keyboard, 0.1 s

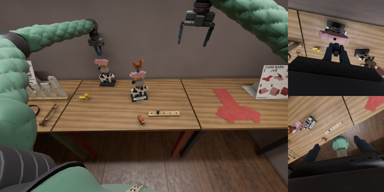R 237 194 572, 0 100 0, 96 0 -30, 110. L -380 408 923, 0 100 0, 100 0 -5, 21. Base. Camera 740, 0 70 71, 100 0 0

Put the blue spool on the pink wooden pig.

L> a1 f1 w1 x21
